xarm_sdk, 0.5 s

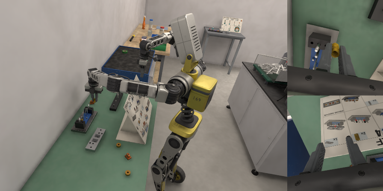R 365 4 302, 0 0 -100, -42 91 0, 44. L 571 275 129, 0 0 -100, -91 -43 0, 15. Base. Camera -248 1038 910, 41 -73 -55, -83 -54 9
right.set_servo_cartesian([365.4, 4.4, 302.4, 179.9, 0.0, -155.0])
right.set_gripper_position(338)
left.set_servo_cartesian([571.4, 274.7, 128.5, 179.9, -0.1, -64.8])
left.set_gripper_position(114)
base.move(0.0, 0.0, 0.0)

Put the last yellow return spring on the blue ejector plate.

left.set_servo_cartesian([583.5, 338.6, 117.6, 180.0, 0.1, -64.8])
left.set_gripper_position(1)
